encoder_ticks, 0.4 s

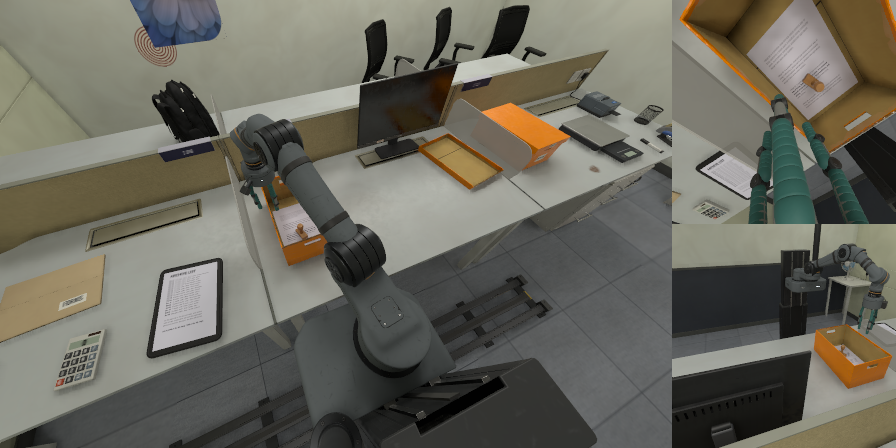R joints -7 -11 58 65 -18 67 -3, 675 163 216, 1 0 -100, 3 -100 0, 62. Torso joints 855. Base. Camera 8 143 929, 54 -21 -81, -37 -93 0
1970,1927,2703,2784,1839,2807,2020,62,855,0,0,2048

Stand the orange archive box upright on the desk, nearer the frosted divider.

1994,1904,2576,2931,1844,2792,2024,62,855,0,0,2048
